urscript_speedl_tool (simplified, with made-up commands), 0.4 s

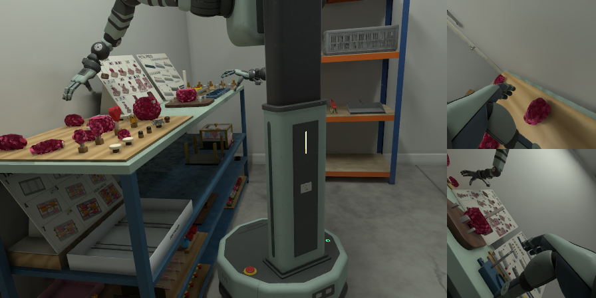R 19 164 1820, -77 62 13, -63 -77 -4, 81, tips 13 -10 103, 18 89 104, 3 89 105, -11 90 102. L -574 132 1299, -19 98 10, 44 -1 90, 81, tips 12 30 91, 18 -108 92, 3 -108 93, -11 -108 90. Base. Camera 1026, -2 28 96, 100 7 0

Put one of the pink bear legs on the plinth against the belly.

right: speedl(in_tool([0.000, 0.000, 0.000, 0.00, 0.00, 0.00]), a=5)
right: rq_move(0)
right: set_thumb([0.000, 0.000, 0.000])
right: set_index([0.000, 0.000, 0.000])
right: set_middle([0.000, 0.000, 0.000])
right: set_ring([0.000, 0.000, 0.000])
left: speedl(in_tool([0.027, -0.081, 0.046, 0.05, -0.12, -0.14]), a=5)
left: rq_move(0)
left: set_thumb([0.000, 0.000, 0.000])
left: set_index([0.000, 0.000, 0.000])
left: set_middle([0.000, 0.000, 0.000])
left: set_ring([0.000, 0.000, 0.000])
set_base([0.000, 0.000, 0.000])
